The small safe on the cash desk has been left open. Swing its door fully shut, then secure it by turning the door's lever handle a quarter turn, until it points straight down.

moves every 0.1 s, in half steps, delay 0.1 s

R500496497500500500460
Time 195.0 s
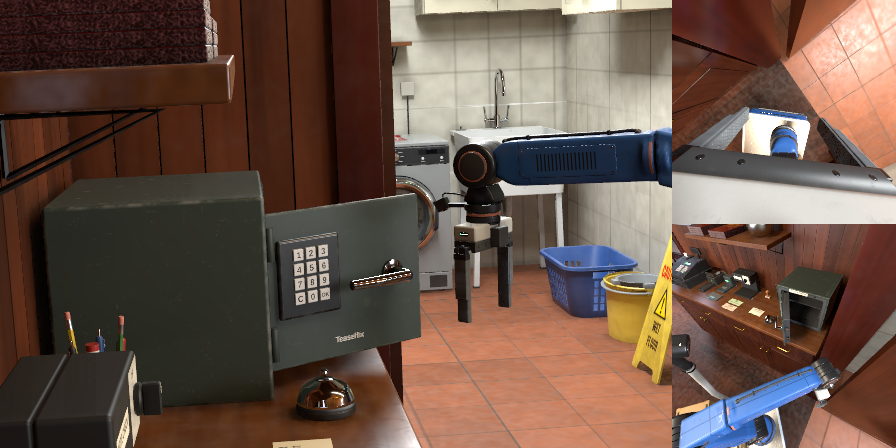C509 R563630765500600500565500576128

R499492488503498500460
R494486475507494500460
R487476452513488500500
R480468430519482498500
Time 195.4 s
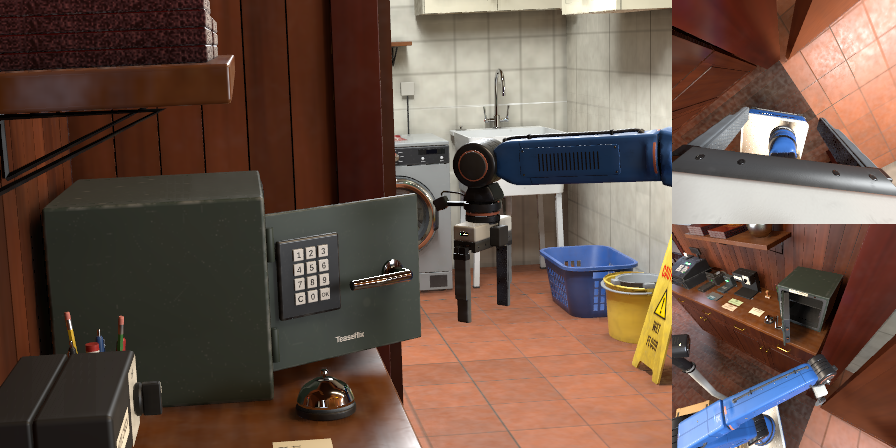C509 R562627760500600505561496579099

R479460418522478499460
R481458417522474499461
R484454418519474498500
R486452418519474498500
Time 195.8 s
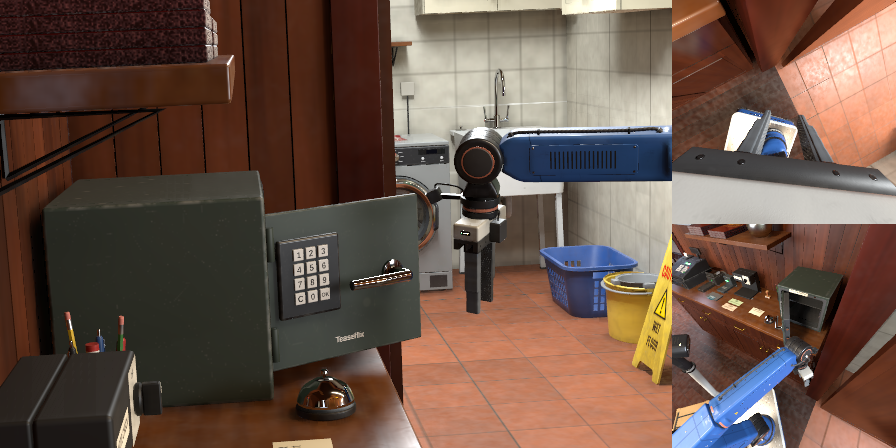C509 R558619743500598521547481586049

R485450419520474497500
R485448419520472497500
R484448418522472496500
R484444418522474496500
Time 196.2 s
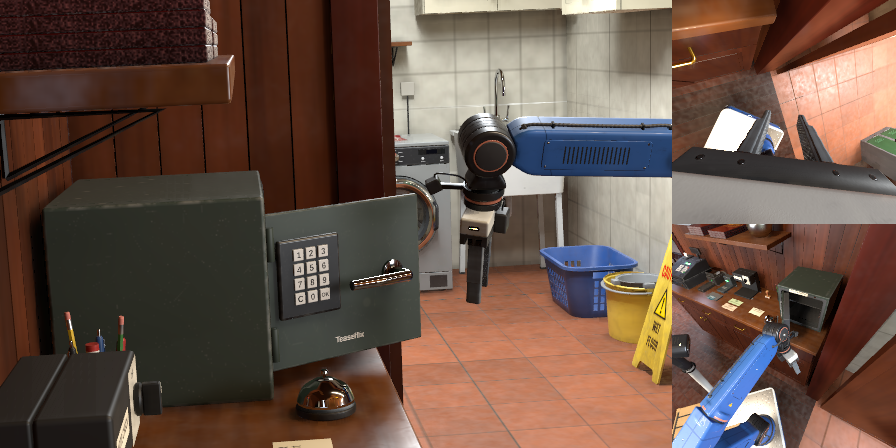C509 R555609726496593537529466589049

R481446414523474498500
R482444412523472498500
R480444406524472499500
R476444403526472501500
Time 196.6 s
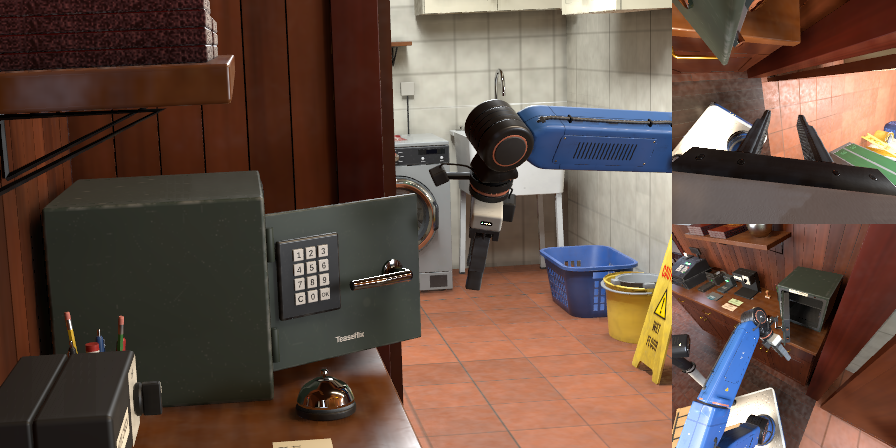C509 R551597708488585551511450586049

R472446399527470500500
R466450391527470500500
R460454385528468501500
R452460389528468501500
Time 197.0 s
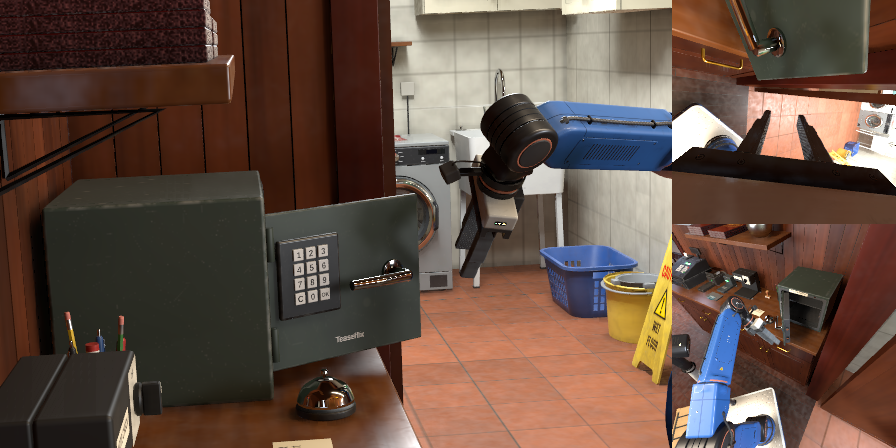C509 R544587686474573563494433574049

R438468394530468500500
R422482401529468499500
R410494415526468498500
R409504438523472498500
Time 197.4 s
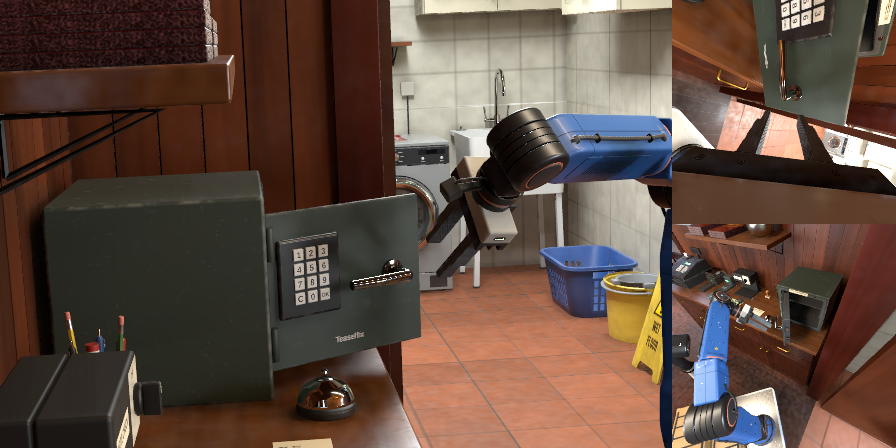C509 R529583666459560569478420556049

R420508460520478497500
R436506478513484498500
R456502491509488498500
R479498498
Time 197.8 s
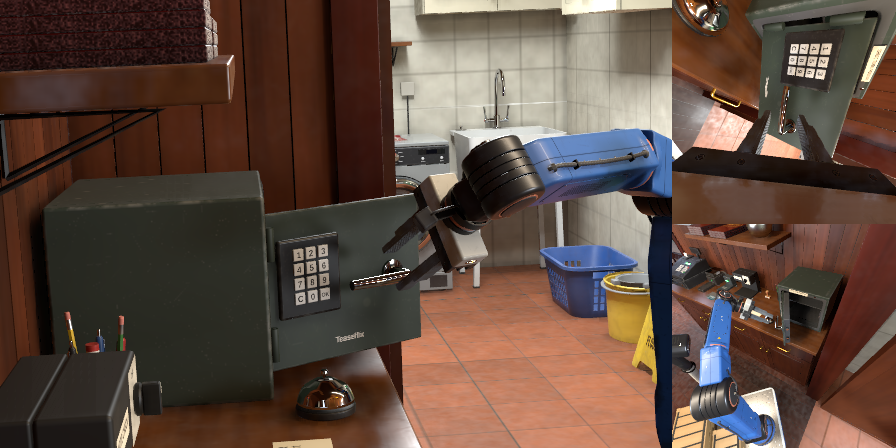C509 R515585660452553570470416544049

R496498498
hold
hold
hold
hold
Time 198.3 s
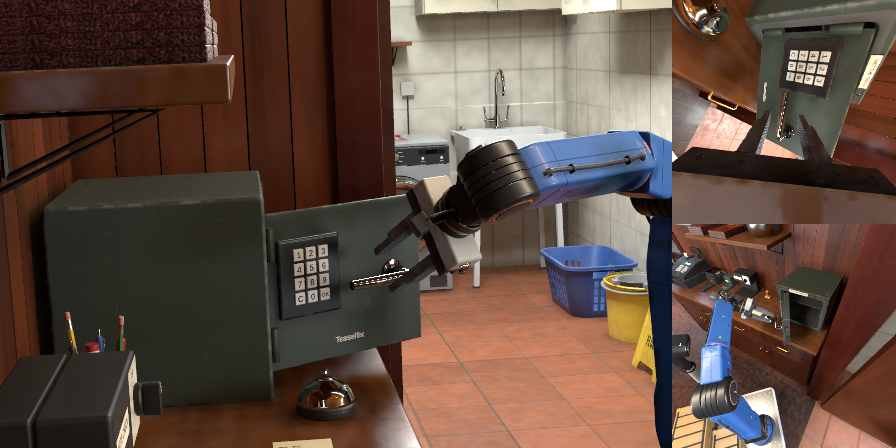C509 R514585659451553570470415543049

R503494500
R506492501
hold
hold
hold
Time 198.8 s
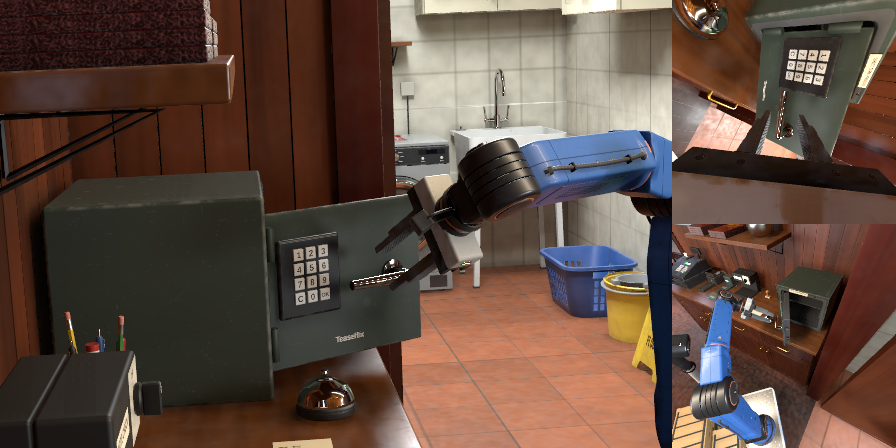C509 R514584660451553570470415543049

R488512511
R475524523
R471530531
R475526533
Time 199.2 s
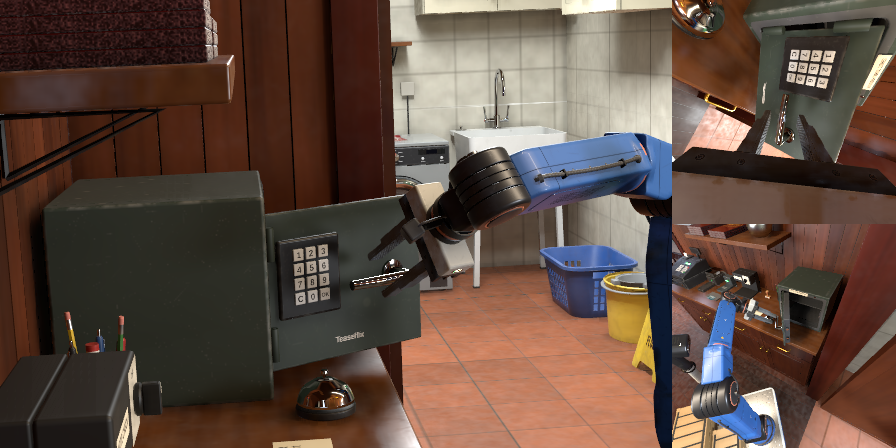C509 R510589664452553570470415543049

R481522529
R487514520
R496506508
hold
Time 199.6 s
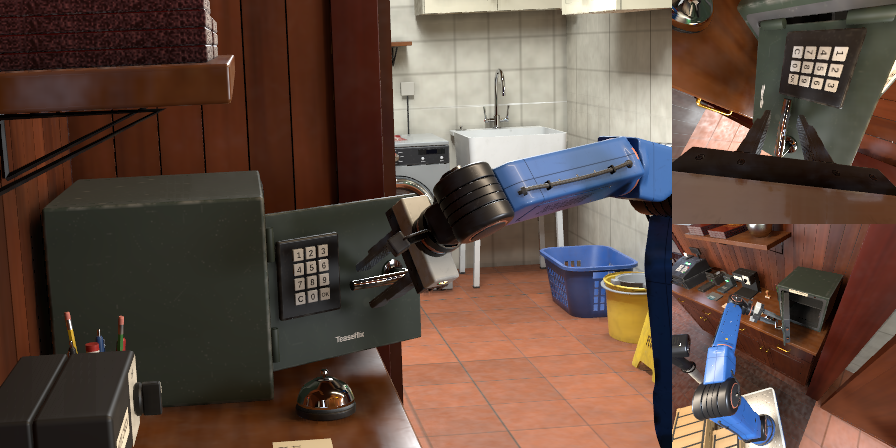C509 R507593668452553570470415543049

hold
R503496500500500500460
R503496500500500500460
R502496499500500500460
R502496499
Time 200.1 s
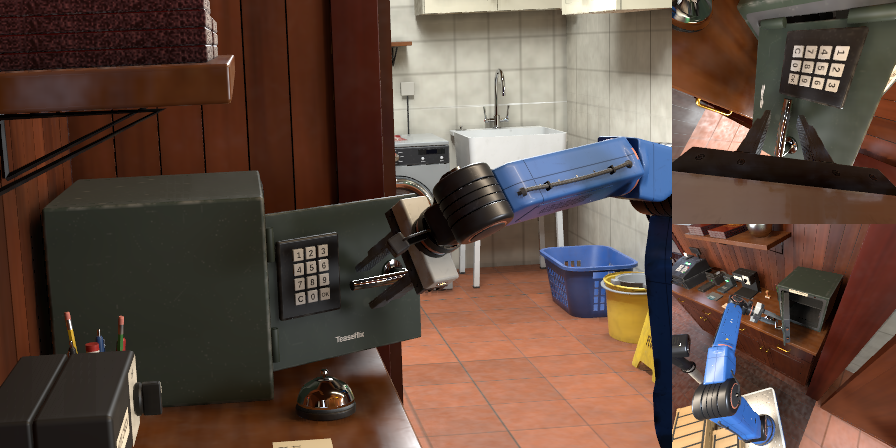C509 R507593668452553570470415543049

hold
R503496500500500500465
hold
hold
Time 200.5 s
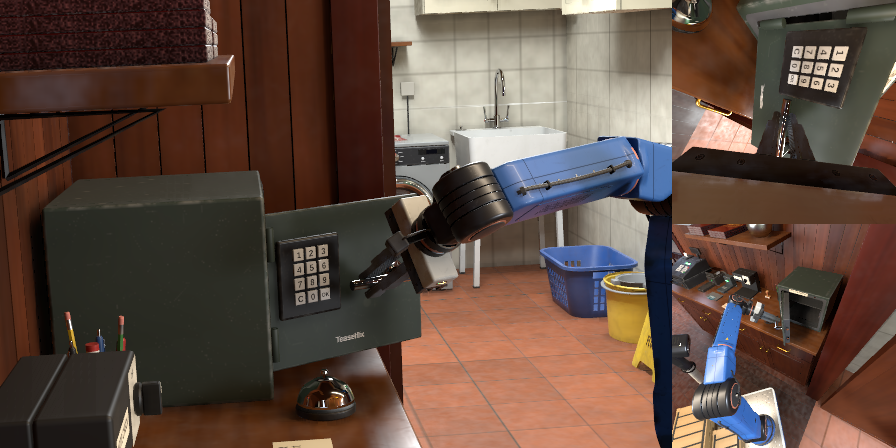C509 R506593668452553570470415544016

R501498502500498500500
R496498511500488500500
R486498525500478500500
R472498543500464500500
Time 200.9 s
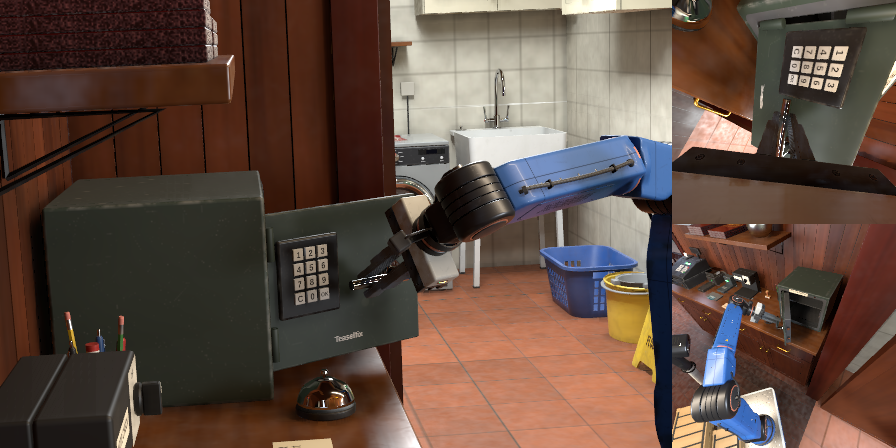C509 R505593671446553565467415541016

R464498552502456499500
R457498552502452499500
R455498546502454499500
R450498540502452499500
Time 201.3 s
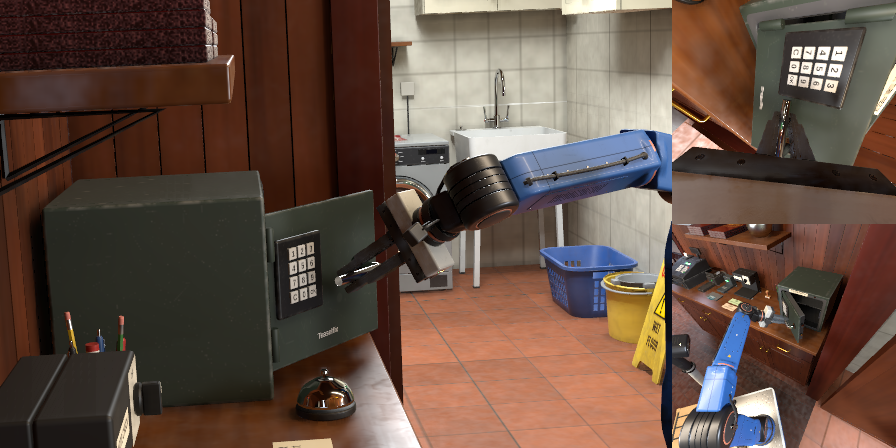C509 R495593681427553543455415528017

R446498535502454499500
R441498531502454499500
R439498528503454500500
R441496521503460500500
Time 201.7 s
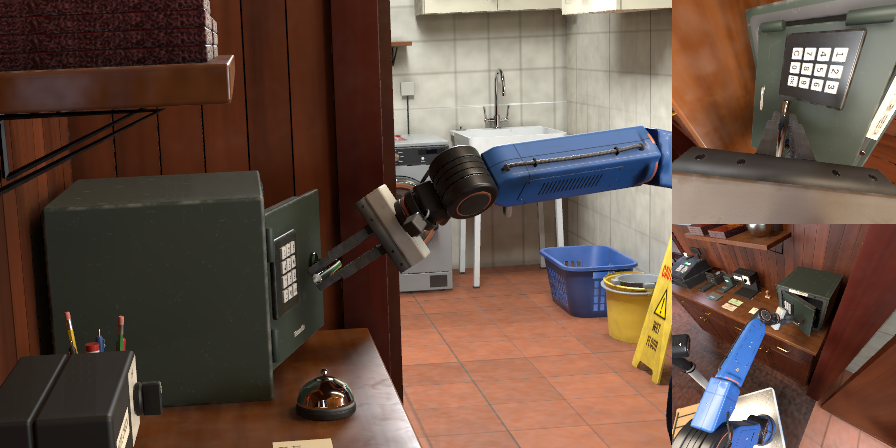C509 R482593688417554513447416510017

R449496518503468500500
R458496511501476502500
R466494508502482503500
R478494507501488502500
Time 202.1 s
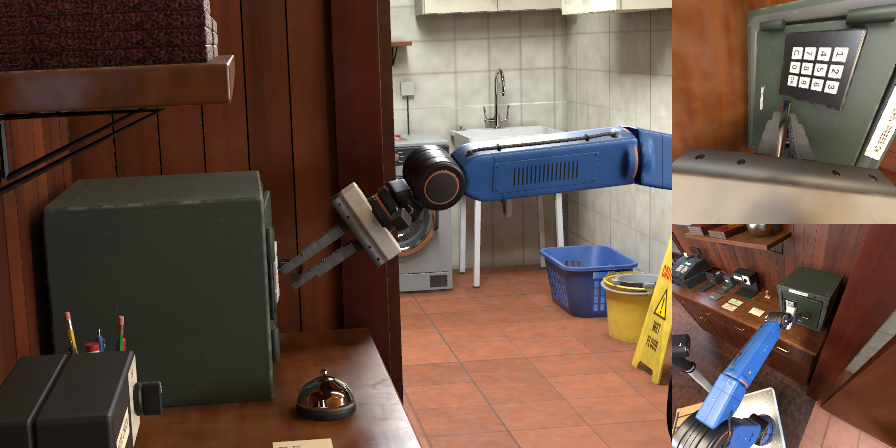C509 R473593690416553495447415497016

R485494506501494502500
R492494506
R492494506501500502500
hold
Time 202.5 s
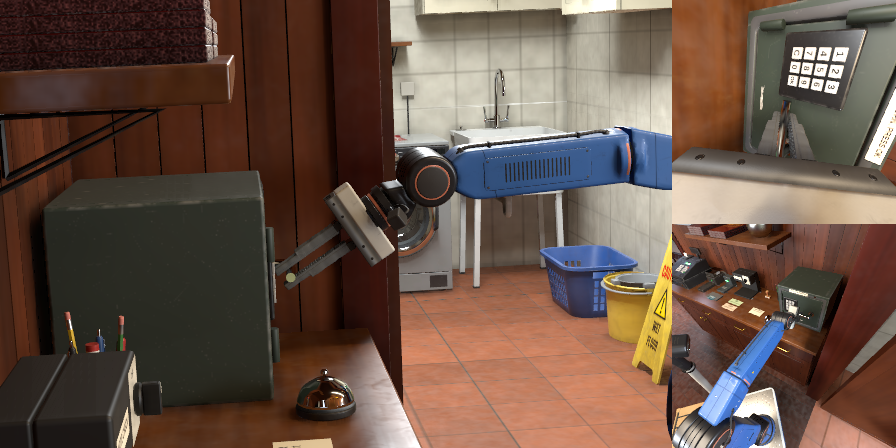C509 R472593690416554492447416496016

hold
R493502508512500503500
R493510510528500504500
R494522512545500504500
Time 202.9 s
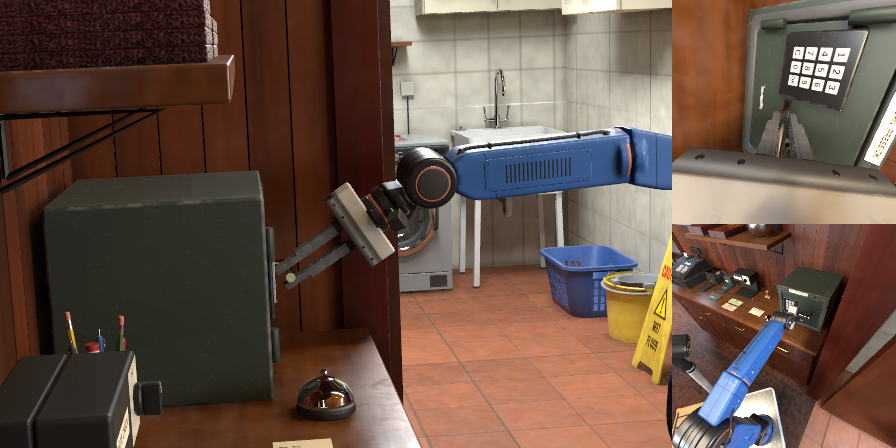C509 R472593690415552496448415490018

R496534515555500504500
R498538517558500504500
R498538521558498501500
R499536523560498500500
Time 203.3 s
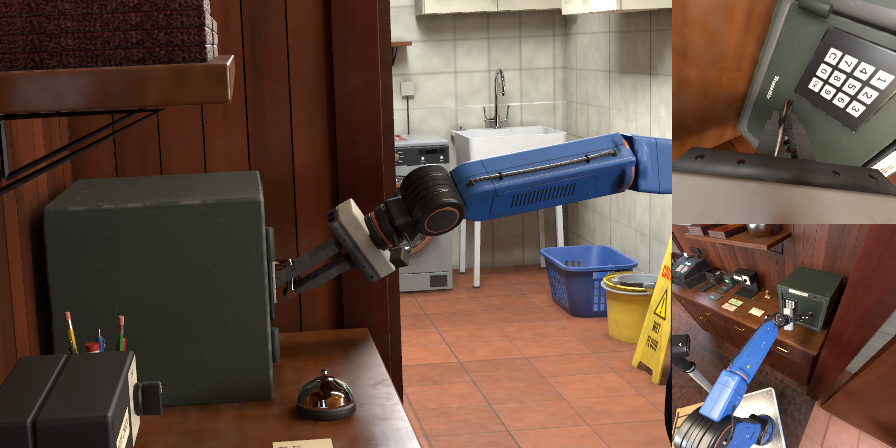C509 R471599693413546516451423459018

R499532526558498501500
R499528528558498501500
R498526531557500500500
R498522534559500499500
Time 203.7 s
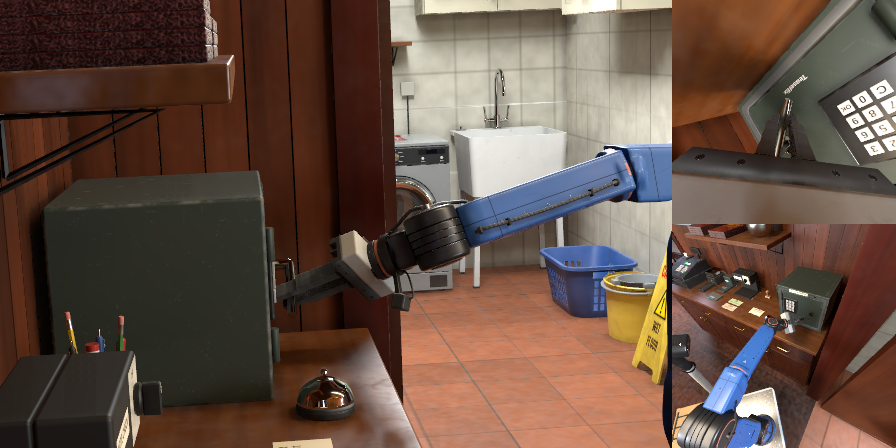C509 R471603697412533533454443432018

R498518534560500500500
R497514537558500501500
R497512537558500501500
R497508540557502500500
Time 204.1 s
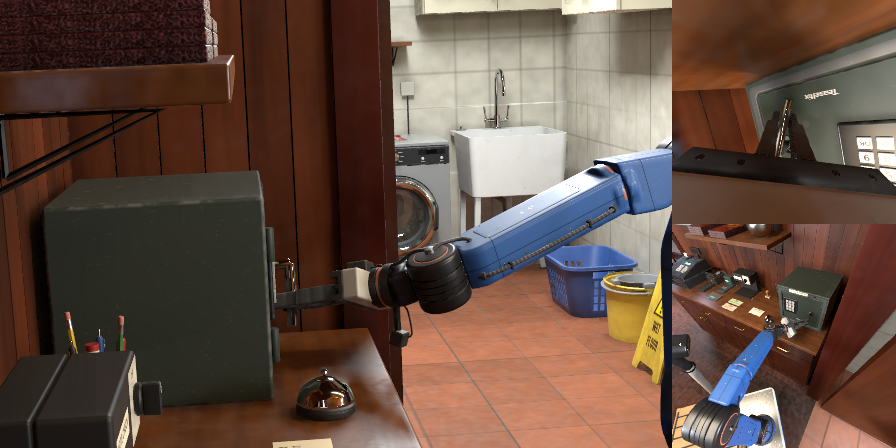C509 R470606703411514542455473415017

R496504538557502500500
R498502534550502500500
R499500528542502499500
R498500524532502499500
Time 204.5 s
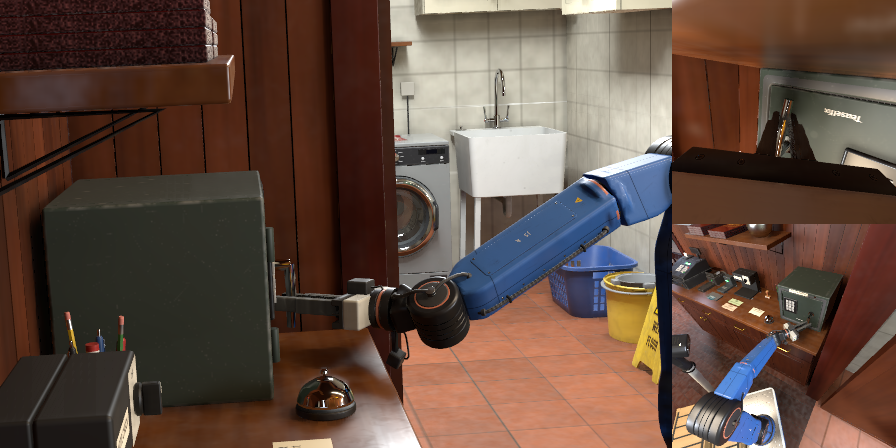C509 R470606709411497545455501411018

R497500520523502498500
R498500517515502496500
hold
hold
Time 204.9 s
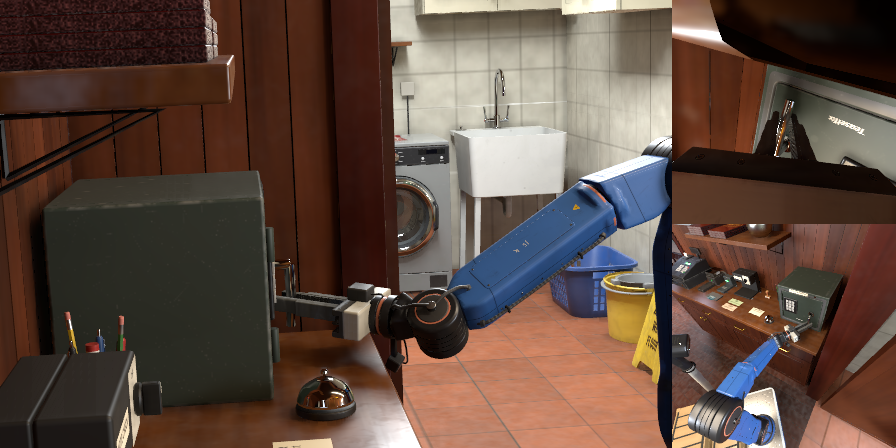C509 R470606709410493543456510411019

R499502516504504499534
hold
hold
hold
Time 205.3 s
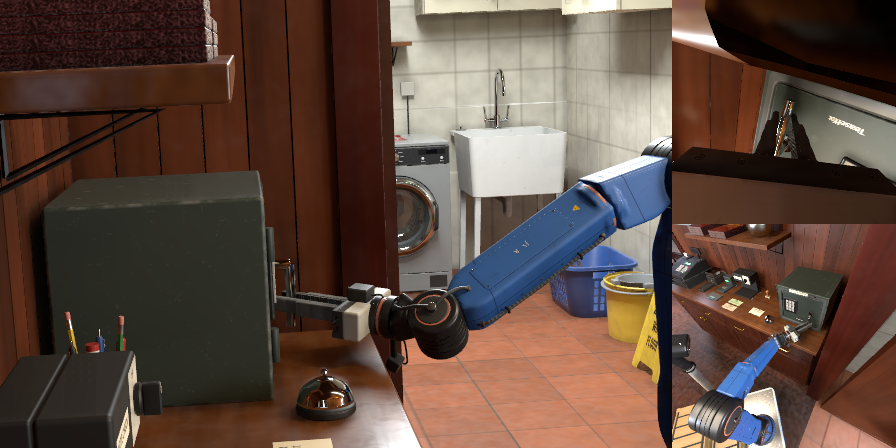C509 R470606709410492543456509411019

hold
R499496508
R504494499
R522496489
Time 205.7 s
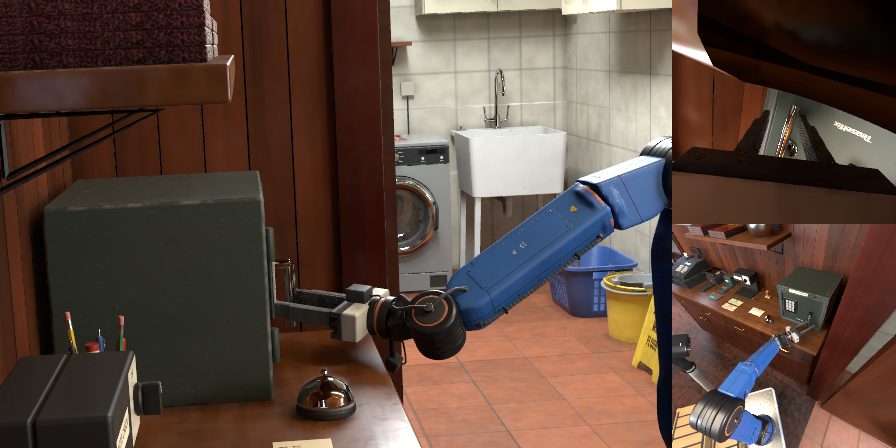C509 R469607712411493545455511411053

R542498479
R562494469
R575490464
R583484468
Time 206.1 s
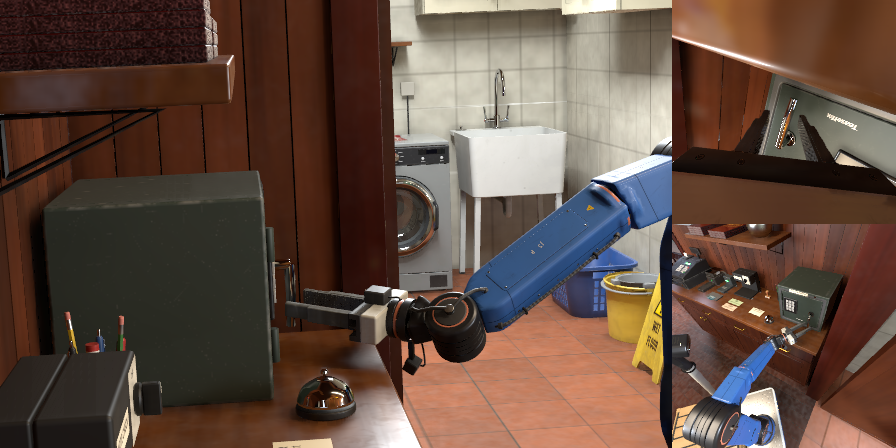C509 R481606706411492545455511412053

R580480473
R563480481
R543482488
R522490493
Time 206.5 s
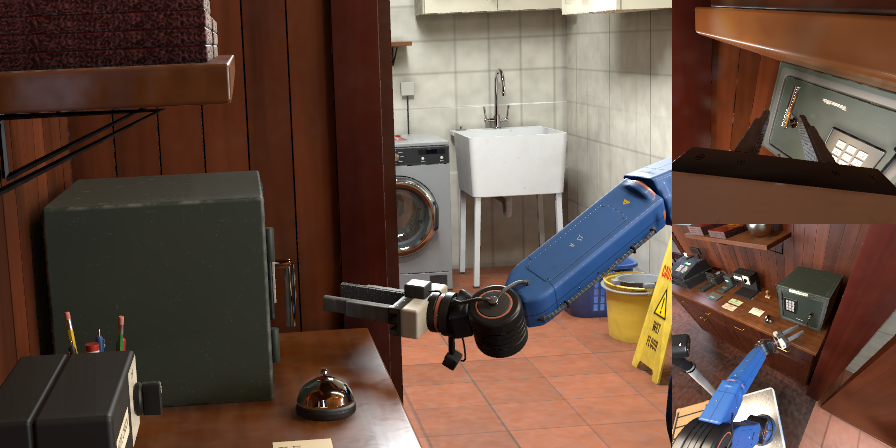C509 R494603702411492545455511412053

hold
hold
hold
hold
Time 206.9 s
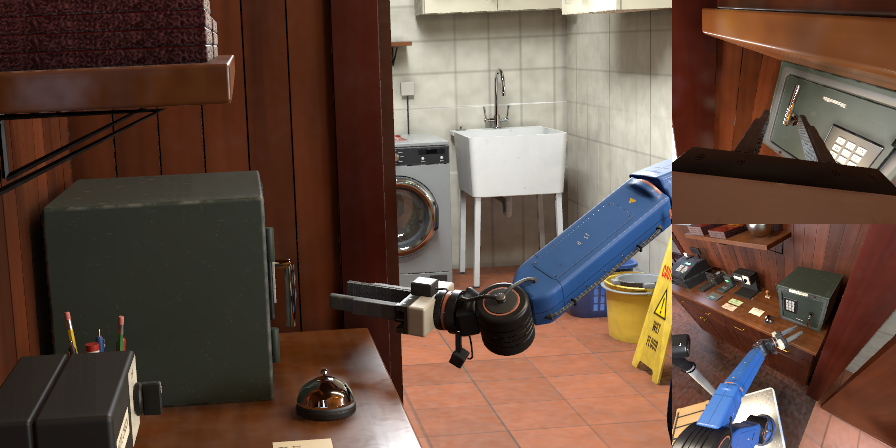C509 R495603702411492545455511412053

hold
R500496497
R501496494
hold
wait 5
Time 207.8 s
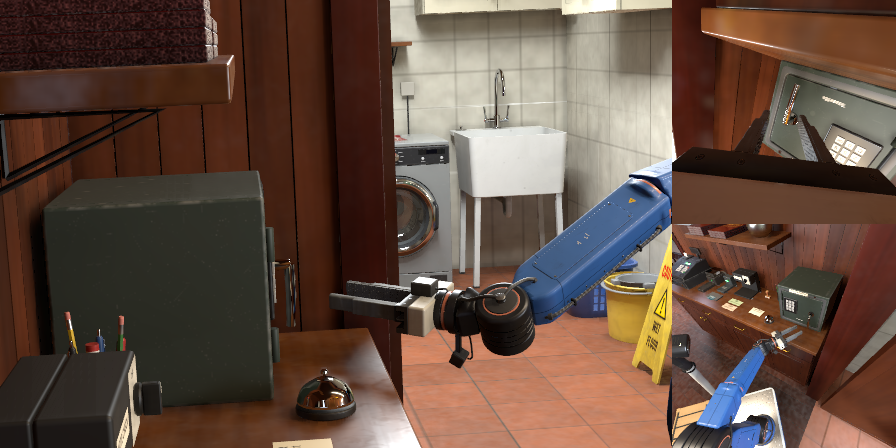C509 R495603701411492545455511412053

hold
hold
hold
hold
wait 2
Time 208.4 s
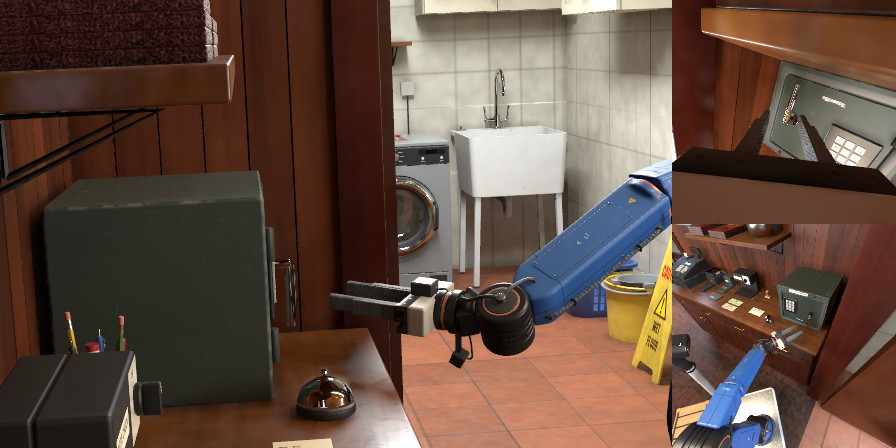C509 R495603701411492545455511412053

hold
hold
hold
hold
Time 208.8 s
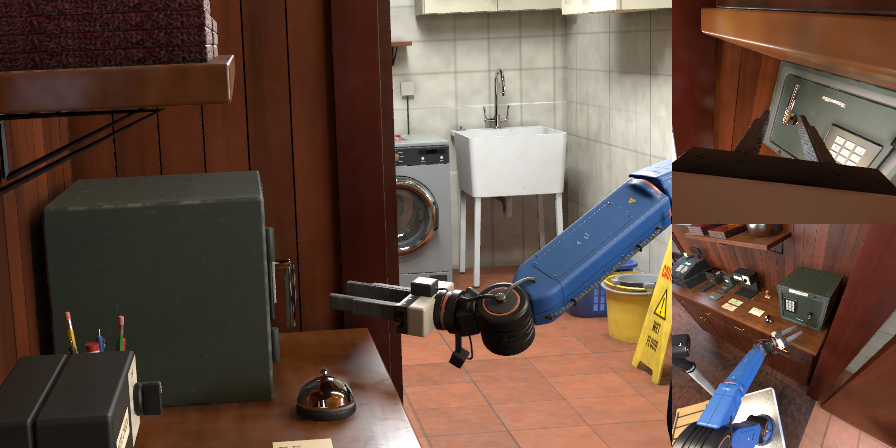C509 R495603701411492545455511412053

done
